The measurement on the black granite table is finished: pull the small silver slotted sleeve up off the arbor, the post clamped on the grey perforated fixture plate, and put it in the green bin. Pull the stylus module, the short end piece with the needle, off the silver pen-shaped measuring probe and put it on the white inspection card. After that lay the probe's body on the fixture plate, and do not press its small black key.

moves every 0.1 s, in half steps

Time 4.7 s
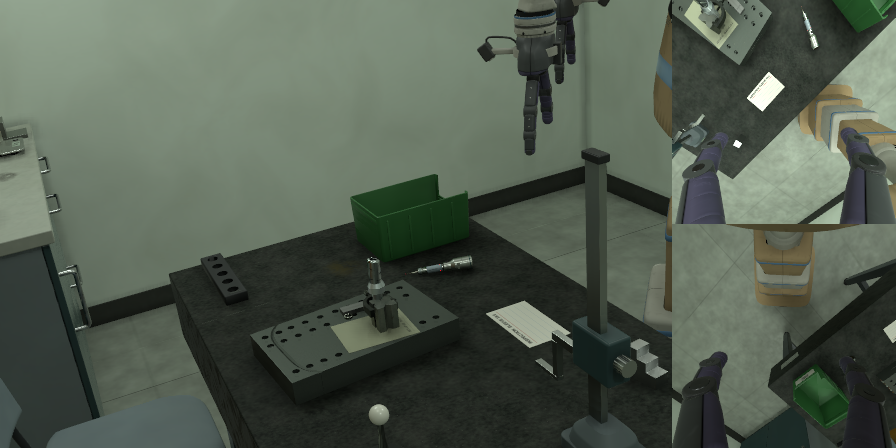C522 R595594643499600499459498409126t500426646i500574647e623520689 L562597552500600500539500592126t500575646i500426647e600509514

R504498501 L504496501t500499500i500501500
L502498500t500488500i500512500
L498500500i500512500
L498500500t500490500i500511500
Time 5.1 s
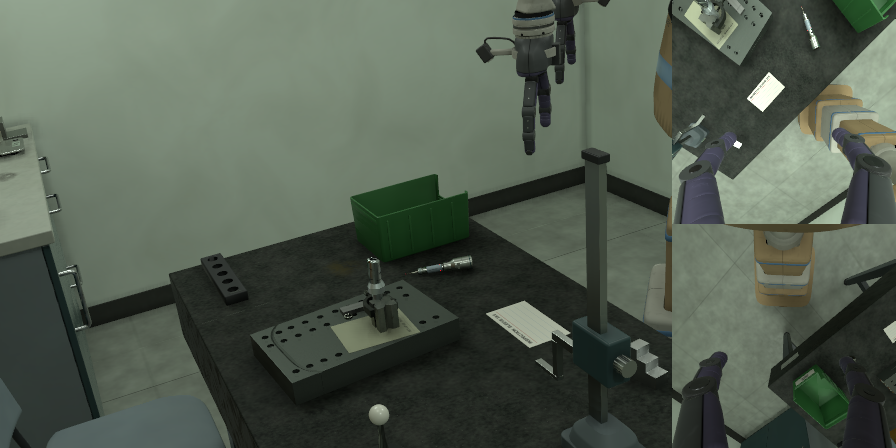C522 R595594643499600499459498409126t500426646i500574647e623520688 L561598552501600500539500592109t500563646i500437647e599509514

R504498503 Lt500493500i500511500
Lt500494500i500511500
Lt500495500i500511500
Lt500494500i500511500
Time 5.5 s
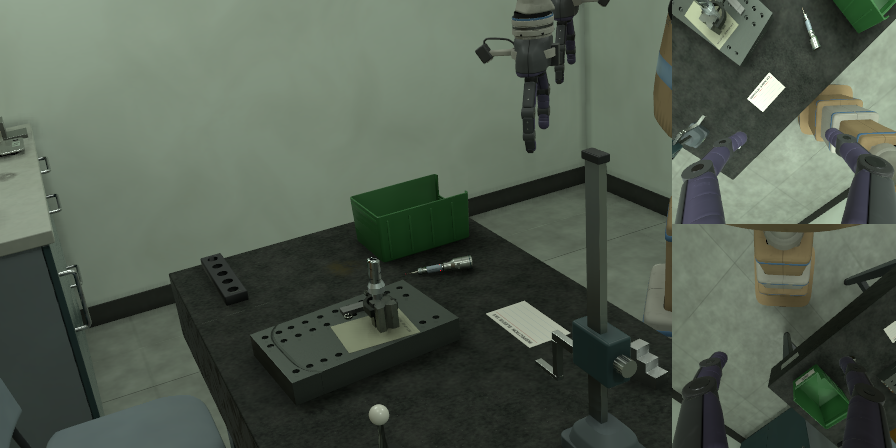C522 R595594643499600499459498409126t500426646i500574647e623520689 L561598552500600500539500592089t500556646i500450647e599509514

Lt500493500i500511500
Lt500492500i500511500
L506494503t500492500i500512500
Lt500492500i500512500
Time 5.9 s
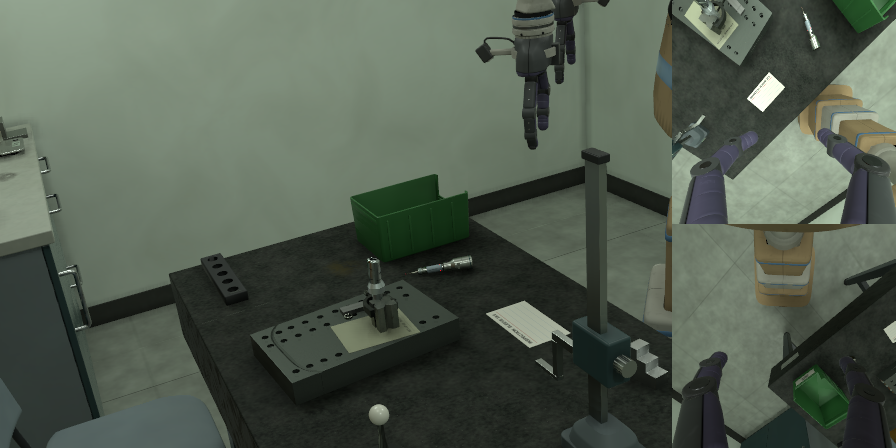C522 R595594643499600499459498409126t500426646i500574647e623520689 L561597552500600500539500592066t500546647i500463647e599509514

Lt500492500i500512500
Lt500492500i500505500
Lt500489500i500506500
Lt500488500
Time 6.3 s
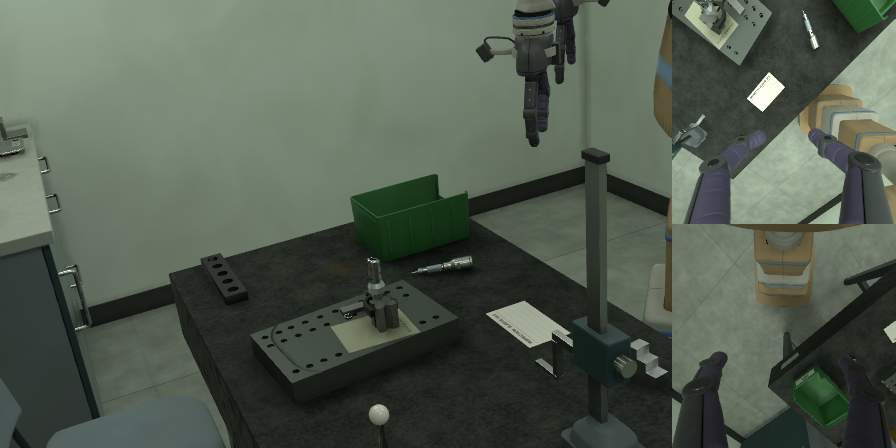C522 R595594643499600499459498409126t500426646i500574647e623520689 L561597552500600500539500592045t500534647i500472647e599509514

L502498500500498502500t500495499i500503499
L495498495501496504500t500494498i500511497
L484498485505492509500t500496500i500501500
L474500475507486516500t500494499i500506498e517516473
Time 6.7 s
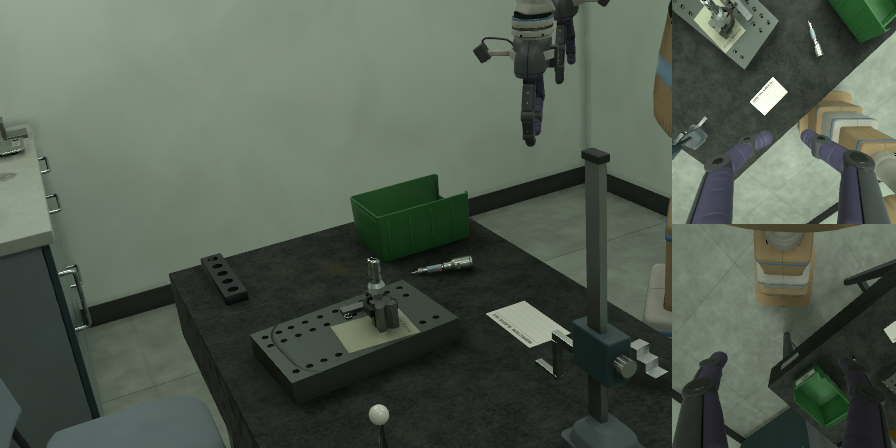C522 R595594643499600499459498409126t500426646i500574647e623520689 L558598550496600503534499594032t500527646i500478646e600510512

L467502466511482518500t500498501i500496501
L461506459512478522500e523528459
L456512452512476524500
L452516447514472527500e525546452
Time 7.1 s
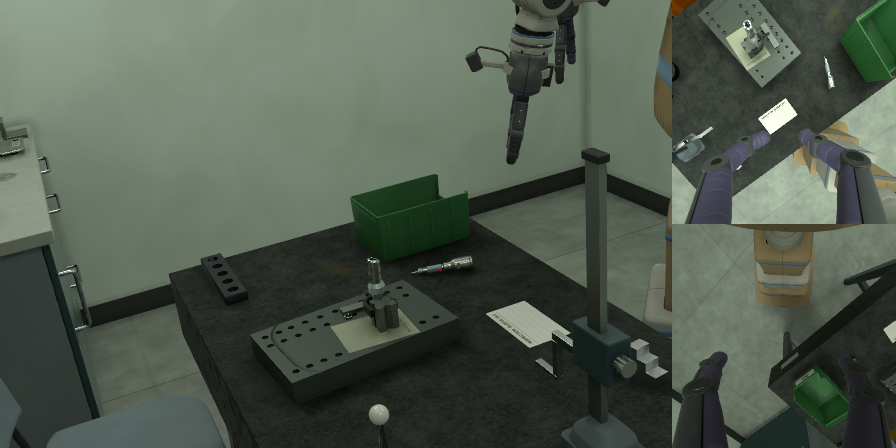C522 R595594643499600499459498409126t500426646i500574647e623520689 L547600540479597510519494598033t500525646i500476646e606517502

L450524447514470527500
L450536447514470527500
L453546453512472526500e509576459
L454552463508472524500e500584464
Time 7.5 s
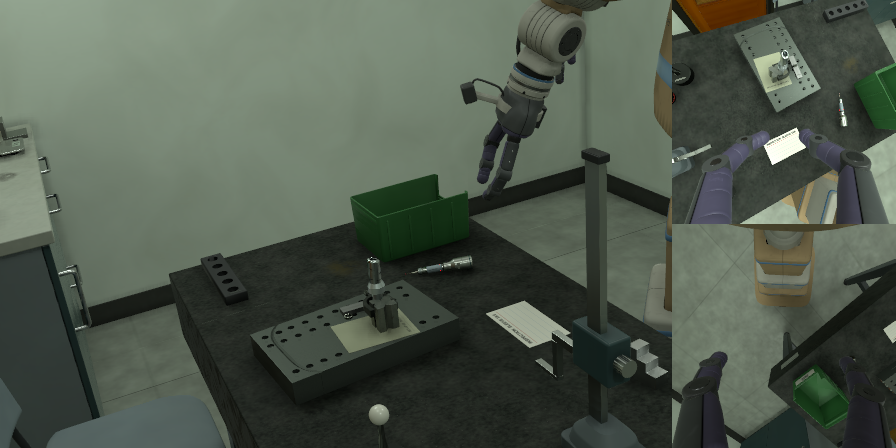C522 R595594643499600499459498409126t500426646i500574647e623520689 L535609529458590513499485599033t500525646i500475646e610531492

L455558476506474521500e488588474
L457562490505478519500e479584482
L459558505501484518500e471578491
L458554517497488518500e461572501
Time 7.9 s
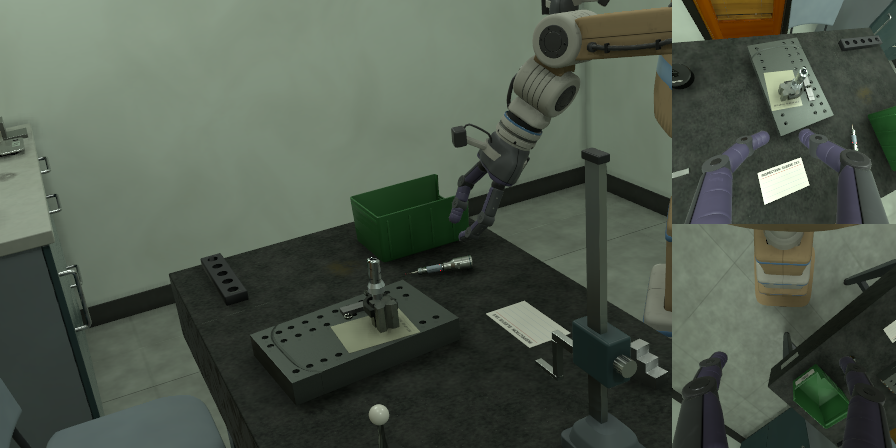C522 R595594643499600499459498409126t500426646i500574647e623520689 L524623528445583509487481597033t500525646i500475646e606549488

L459546525493490517500
L462536532489492518500
L464526534487496518500
L464514532487498518500e455536523
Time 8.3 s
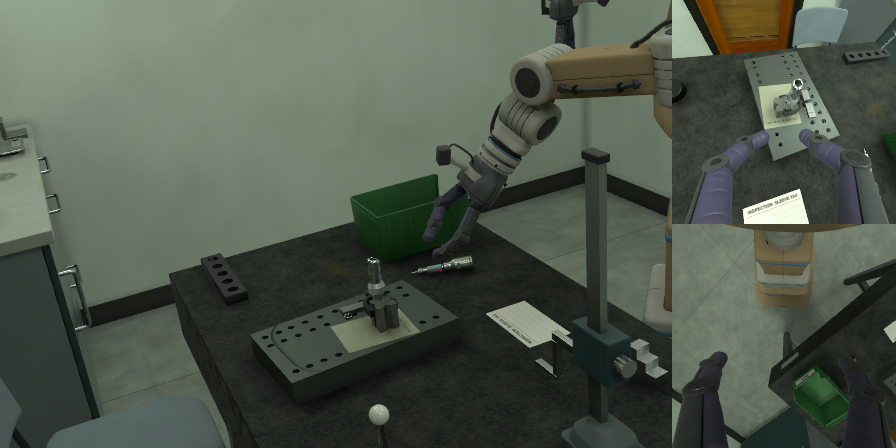C522 R595594643499600499459498409126t500426646i500574647e623520689 L515630534436576501485486598033t500525646i500475646e596560491

L467504529485500518500e459530525
R504498501e499500496 L471496525483500517500e459510525
L474490520485500516500
L477484516485500516500e466494520
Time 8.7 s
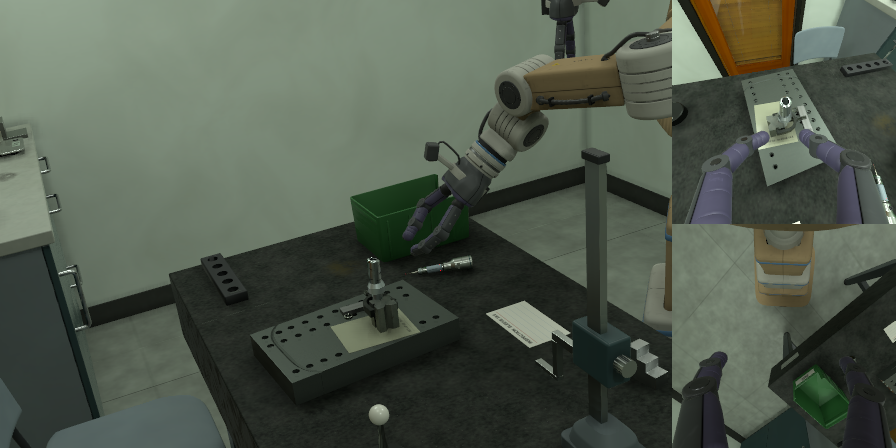C522 R595594643499600499459498409126t500426646i500574647e623520689 L507629538427568493486496599033t500525646i500475646e588563496

L486488512488502510500
L491488506493500507500
hold
hold
